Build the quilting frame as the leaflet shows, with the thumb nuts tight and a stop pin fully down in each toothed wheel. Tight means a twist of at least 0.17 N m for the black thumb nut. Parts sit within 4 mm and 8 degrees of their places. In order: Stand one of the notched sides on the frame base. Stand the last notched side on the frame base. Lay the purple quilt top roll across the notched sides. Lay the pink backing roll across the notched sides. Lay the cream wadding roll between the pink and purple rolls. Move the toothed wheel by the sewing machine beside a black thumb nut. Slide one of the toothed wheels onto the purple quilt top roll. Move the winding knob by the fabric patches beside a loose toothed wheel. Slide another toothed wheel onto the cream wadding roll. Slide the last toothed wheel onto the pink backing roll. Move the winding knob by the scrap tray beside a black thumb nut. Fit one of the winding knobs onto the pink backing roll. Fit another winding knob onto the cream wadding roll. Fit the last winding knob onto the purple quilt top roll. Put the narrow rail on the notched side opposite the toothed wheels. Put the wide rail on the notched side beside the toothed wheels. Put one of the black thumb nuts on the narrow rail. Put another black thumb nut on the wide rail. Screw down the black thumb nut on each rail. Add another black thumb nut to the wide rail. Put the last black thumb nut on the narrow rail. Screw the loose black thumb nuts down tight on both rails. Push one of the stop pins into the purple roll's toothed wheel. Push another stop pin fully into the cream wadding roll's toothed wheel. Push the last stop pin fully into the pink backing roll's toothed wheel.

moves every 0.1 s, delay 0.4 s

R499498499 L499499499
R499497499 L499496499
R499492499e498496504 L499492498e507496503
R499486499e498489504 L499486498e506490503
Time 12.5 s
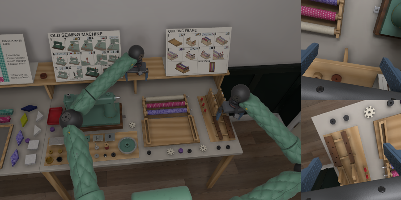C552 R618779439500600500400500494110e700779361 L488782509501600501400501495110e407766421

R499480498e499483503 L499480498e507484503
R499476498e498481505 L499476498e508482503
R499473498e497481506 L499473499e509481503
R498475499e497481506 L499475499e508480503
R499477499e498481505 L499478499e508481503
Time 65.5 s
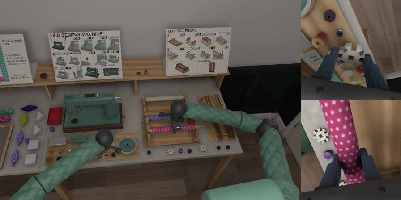C552 R547818442500600499489501599033e670779421 L443821403482597513446501416044e376747298

R502503499
R501502499
R499501499
R500502500
R503503500
R502503500
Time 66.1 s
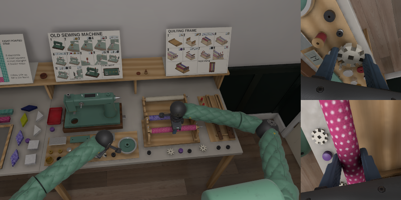C552 R547820442500600499489501599033e670780421 L443821403482597513446501416044e376747298

R500503499
R500504499
R502506499
R502509499
R502510499
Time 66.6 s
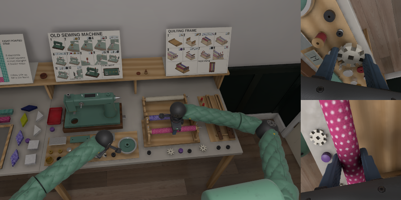C552 R547822442500600499489501599033e670781421 L443821403482597513446501416044e376747298

R501508499
R501505500
R501503500
R500501500
R500500499
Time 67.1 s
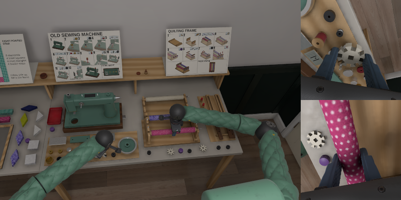C552 R547827442501600499489501599033e670784420 L443821403482597513446501416044e376747298

hold
hold
R501500499500499500514
R501500499500499500509
hold
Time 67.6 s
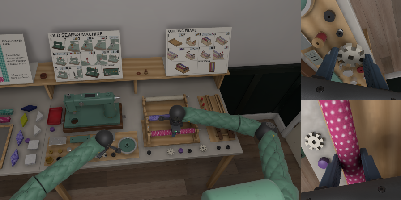C552 R547829442500600499490501599033e670785419 L443821403482597513446501416044e376747298

R501499500501500500500
hold
hold
hold
R501489499
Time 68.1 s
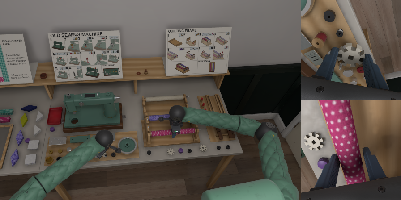C552 R547830442500600499489501599042e670785419 L443821403482597513446501416044e376747299

R501479499
R501468498
R501464501
R499471518502500500500
R497483536505500500504
R496490547507500501500
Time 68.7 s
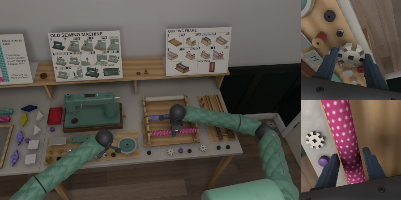C552 R547827443500600500489500599042e670783420 L443821403482597513446501416044e376747298

R496494549508500501500
R495496552508500501500
R495496552508500501500
R495498551508500501500
R496499551509500501505
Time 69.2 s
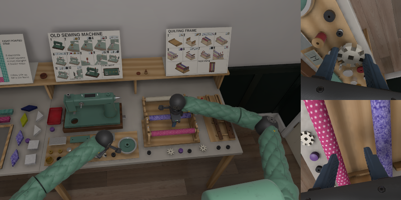C552 R546814455500600506489494599046e667775423 L443821403482597513446501416044e377747299

R497499552509500501500
R497499552509500501500
R494500549508500501497
R493500545507500501500
R494500534506500501500
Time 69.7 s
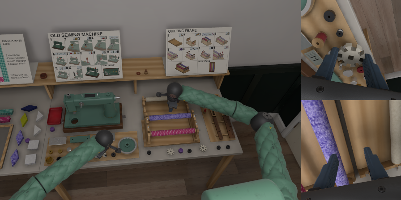C552 R542813483498598519489481598046e660770426 L443821403482597513446501416044e376747298

R497500522505500501500
R499500510
R501499502
hold
hold
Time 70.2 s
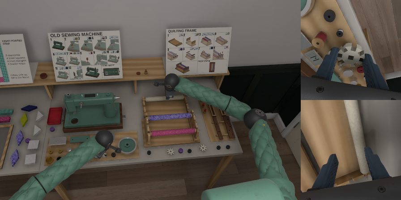C552 R539814508497595531490469595048e650767428 L443821403482597513446501416044e376747298

hold
R500506502
R500515506500500500503
R501525510
R501531512501500500495
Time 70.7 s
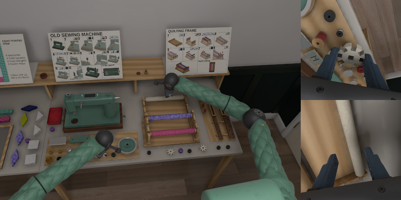C552 R539814511497594533490466594048e649767428 L443821403482597513446501416044e376747298

R501534513
R501533513
R501531511
R501527509
R500519506
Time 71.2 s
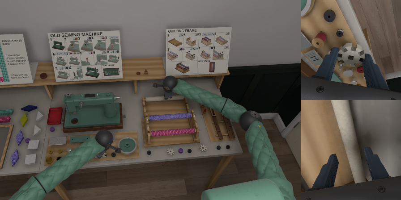C552 R538827516497594534490466594046e646772428 L443821403482597513446501416044e376747298

R499513503
R500506501
R501501500
hold
R501499499500500500460
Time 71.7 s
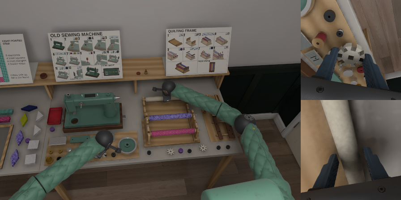C552 R538841522497594534490466594046e641778427 L443821403482597513446501416044e376747298

R501498499500500500460
R501498499500500500460
R501498500500500500466
hold
hold
hold
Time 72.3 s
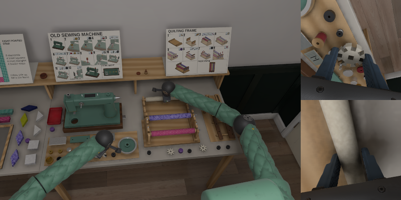C552 R538843522497594534490466594033e640779427 L443821403482597513446501416044e376747298

hold
R501488499e493502499
R502478497
R503472488
R504469477499500500500
R504468466498500500500
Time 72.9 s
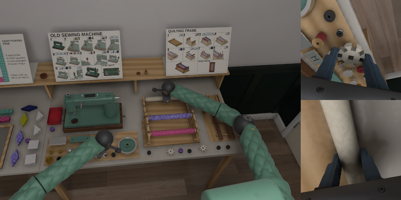C552 R538843522497594533490466594033e640779427 L443821403482597513446501416044e376747298

R505468459498500500500
R505469456497500500500
R504471457496500500500
R503472456496500500500
R503471453496500499500
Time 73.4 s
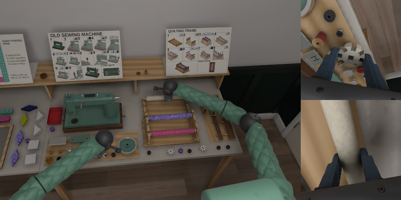C552 R539828511497594533490467594033e648775427 L443821403482597513446501416044e376747298

R505473451496500499500
R506476449496500500500
R506484447495500500500
R505492447494500499500
R504506452494500499500
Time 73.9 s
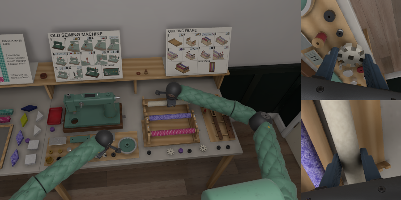C552 R541814487498596527490473596033e659771426 L443821403482597513446501416044e376747298

R503517461494500499500
R503520474495500499500
R503516487496500500500
R502508494
R501501497
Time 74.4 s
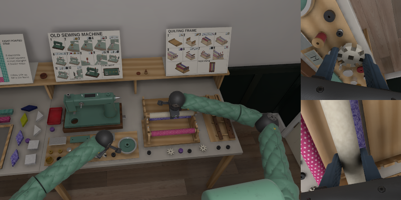C552 R544811461498598519490481598033e667771424 L443821403482597513446501416044e376747298

hold
hold
hold
R501501502
R502504503
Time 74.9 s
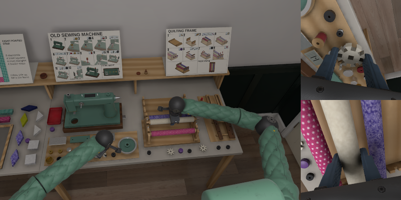C552 R545817456499599515489485598033e668775423 L443821403482597513446501416044e376747298

R503505502
R503504500
R500502499
R499501499
R500502500
R503502500
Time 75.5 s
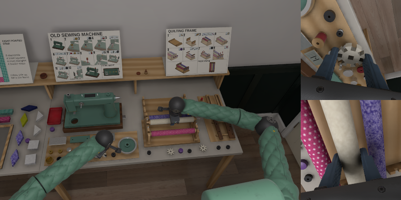C552 R545819457499599514489485598033e668776423 L443821403482597513446501416044e376747298

R503502500
R501503499
R500505499
R500507499
R501509500
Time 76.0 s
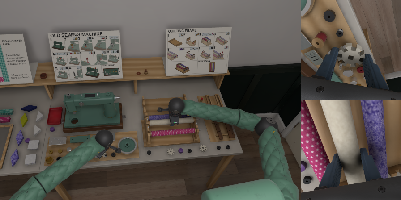C552 R545821457499599514489485598033e668777422 L443821403482597513446501416044e376747298

R501510500
R501508499
R502507500
R502504500
R502501500
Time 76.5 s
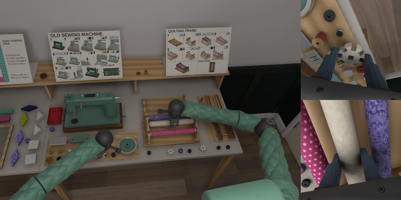C552 R545825457499599514489485598033e668779422 L443821403482597513446501416044e376747298

R501500500501500500500
hold
hold
R501500500500500500514
R501500500500500500509
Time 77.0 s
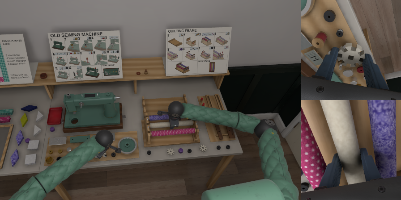C552 R545829457499599514489486598033e668781421 L443821403482597513446501416044e376747299

hold
hold
R501498498
hold
hold
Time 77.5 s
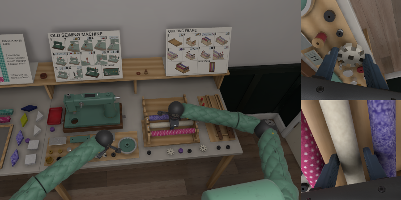C552 R545829458499599515489485598042e668781421 L443821403482597513446501416044e376747299

hold
R501488498
R500477496
R500469492501503501500e496494503
R500468488501508502500
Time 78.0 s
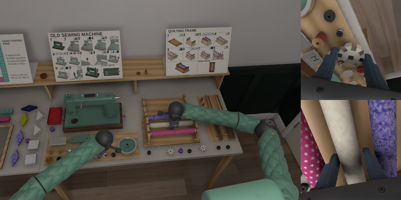C552 R545829457499599515489485598042e668781421 L443821403482597513446501416044e376747298

R500474487502513503500
R500483488503516504500
R500489487504518505500
R501492487504518505505
R501493486503518505500
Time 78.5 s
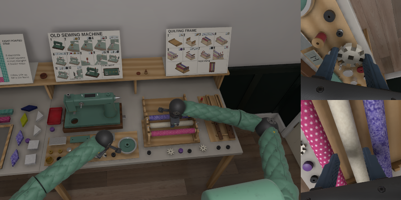C552 R545816454498599516497484599042e669778422 L443821403482597513446501416044e376747298

R500495486503518505503
R500498485504518505500
R500500485504518505500
R501501485503518505500
R501503485503518505505
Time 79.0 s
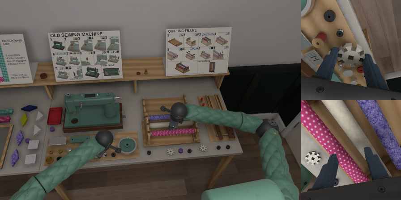C552 R544812447496597524531479593047e670780421 L443821403482597513446501416044e376747299

R500505485504518505500e495510498
R499505485504518505507e496498502
R499506485504518505500e496499502
R500507485504518505500e495498502
R500508485503518505500e497488505
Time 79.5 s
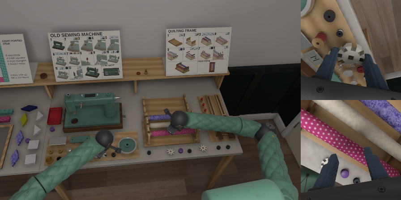C552 R543813439496595531562478575048e669786419 L443821403482597513446501416044e376747299

R501509486503518505505e496486506
R502510486503518505500e495489505
R502510485503518505500e493494504
R500511485504518505500e491490506
R500514485504518505504e489495505
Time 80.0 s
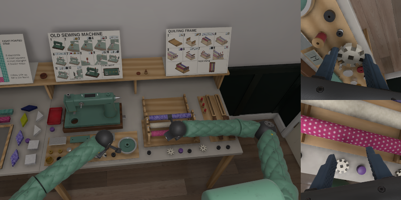C552 R542818432499592539586480548058e668783420 L443821403482597513446501416044e376747299

R500513486504518505500e488491506
R501515486503518505500e487486507
R501514488503518505500e487489506
R502515488503518505500e486496504
R503516489503518505500e487496504
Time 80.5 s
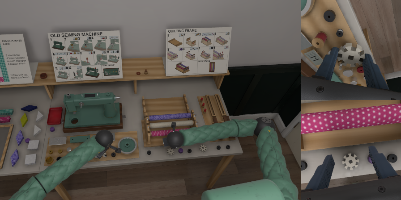C552 R542825425505589545598487515062e665778423 L443821403482597513446501416044e376747299

R502514491503516505500e488492505
R501510493503513504500e488493504
R501507494502509503500e490498502
R501503496e494499501
R501500498500501500500
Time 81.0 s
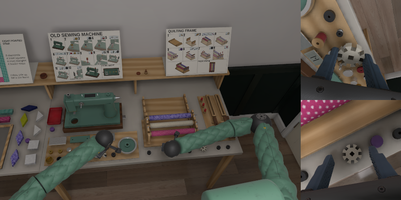C552 R543834420512587547598497482062e659773426 L443821403482597513446501416044e377747299

hold
hold
R500506502500500500497
R500513505500500500494
R501517506
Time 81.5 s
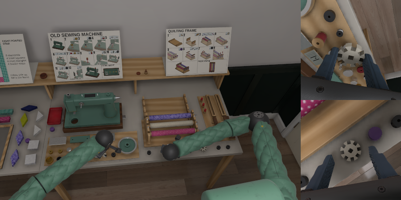C552 R542836418514587548596500471062e655771427 L443821403482597513446501416044e377747299

R501517507
R501514506
R502510505
R502505503
R502502501
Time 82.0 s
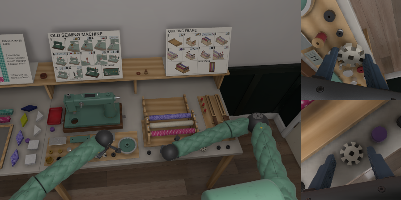C552 R542843420514587548596500471056e655773426 L443821403482597513446501416044e377747299

hold
hold
R501498499499500500460
R501499499499500500460
R501499499500500500460
